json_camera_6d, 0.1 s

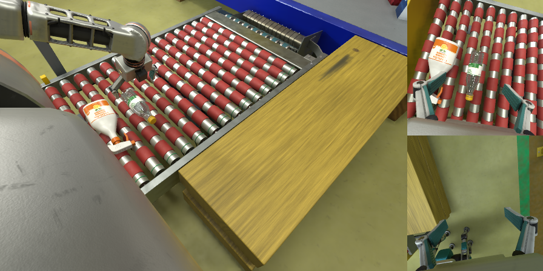R 636 241 211, 0 58 81, 67 61 -43, 144. L -262 -186 838, -28 26 92, 75 -54 38, 143. Camera 725, 0 -58 -81
{"right": {"position": [0.636, 0.241, 0.211], "rotation": [0.746, -0.543, 0.387, 0.666, 0.607, -0.432], "gripper": 0.144}, "left": {"position": [-0.262, -0.186, 0.838], "rotation": [-0.603, -0.796, 0.046, 0.748, -0.544, 0.380], "gripper": 0.143}}

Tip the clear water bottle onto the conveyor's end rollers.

{"right": {"position": [0.636, 0.241, 0.211], "rotation": [0.746, -0.543, 0.386, 0.666, 0.608, -0.432], "gripper": 0.144}, "left": {"position": [-0.248, -0.198, 0.799], "rotation": [-0.604, -0.795, 0.050, 0.746, -0.543, 0.386], "gripper": 0.144}}
